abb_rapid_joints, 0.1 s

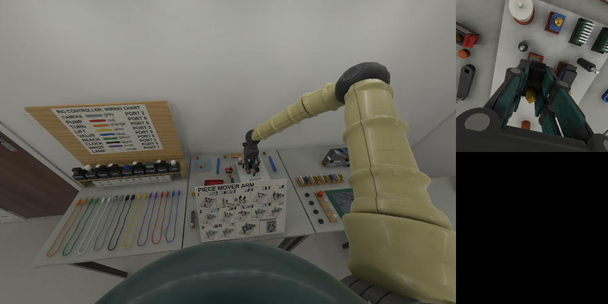R joints 110 24 29 95 -67 -40 43, 763 -203 79, -1 0 -100, 10 -100 0, 19. Torso joints 774. Base. Head -5 45. Camera 132 -9 845, 70 -6 -71, -9 -100 0
MoveAbsJ [109.7,24.4,29.5,94.8,-66.8,-39.5,43.5], vmax, fine, tool0;
g_MoveTo 19.2;
Set_torso [773.8];
Set_base [0.0,0.0,0.0];
Set_head [-5.1,45.0];

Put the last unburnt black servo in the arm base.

MoveAbsJ [108.8,23.9,28.9,94.3,-67.2,-38.3,43.8], vmax, fine, tool0;
g_MoveTo 0.0;
